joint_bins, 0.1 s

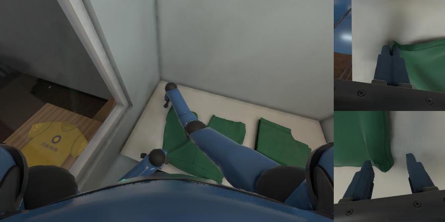R joints -19 38 51 -8 -78 37, 670 -42 43, 23 -7 -97, 29 96 0, 53. L joints -52 -21 124 -5 -94 -59, 254 29 25, 16 -6 -99, 93 -33 17, 3. Torso joints 699. Base. Head 0 57. Camera 100 0 811, 54 0 -84, 0 -100 0

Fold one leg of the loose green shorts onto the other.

128 129 122 128 132 129 144 128 128 128 128 128 128 5 128 128 128 128 128 128
